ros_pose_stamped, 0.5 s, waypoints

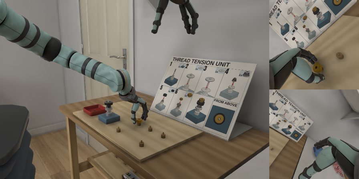R 510 38 382, 0 0 -100, 100 0 0, 81, tips 13 -10 103, 18 89 104, 3 89 105. L 531 321 38, 0 0 -100, -89 -46 0, 41, tips 13 -12 104, 20 -66 106, 6 -66 105. Base. Camera 234 -437 367, 33 91 -24, 94 -35 -1
right_pose: {position: {x: 0.5098, y: 0.0376, z: 0.3821}, orientation: {x: -0.707, y: -0.707, z: 0.001, w: 0.002}}
right_gripper: {position: 0.0806}
right_thumb: {thumb_x: 0.0126, thumb_y: -0.0103, thumb_z: 0.1033}
right_index: {index_x: 0.0178, index_y: 0.0890, index_z: 0.1043}
right_middle: {middle_x: 0.0034, middle_y: 0.0895, middle_z: 0.1053}
left_pose: {position: {x: 0.5310, y: 0.3212, z: 0.0380}, orientation: {x: 0.854, y: -0.520, z: 0.001, w: 0.002}}
left_gripper: {position: 0.0413}
left_thumb: {thumb_x: 0.0128, thumb_y: -0.0121, thumb_z: 0.1044}
left_index: {index_x: 0.0202, index_y: -0.0663, index_z: 0.1056}
left_middle: {middle_x: 0.0056, middle_y: -0.0659, middle_z: 0.1054}
base: {forward: 0.0000, left: 0.0000, turn_left: 0.000}

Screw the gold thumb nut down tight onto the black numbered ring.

right_pose: {position: {x: 0.5097, y: 0.0376, z: 0.3822}, orientation: {x: -0.707, y: -0.707, z: 0.001, w: 0.002}}
left_pose: {position: {x: 0.5310, y: 0.3212, z: 0.0379}, orientation: {x: 0.854, y: -0.520, z: 0.001, w: 0.002}}
left_gripper: {position: 0.0232}
left_thumb: {thumb_x: 0.0129, thumb_y: -0.0206, thumb_z: 0.1045}
left_index: {index_x: 0.0202, index_y: -0.0555, index_z: 0.1057}
left_middle: {middle_x: 0.0056, middle_y: -0.0563, middle_z: 0.1054}
base: {forward: 0.0001, left: -0.0001, turn_left: 0.000}
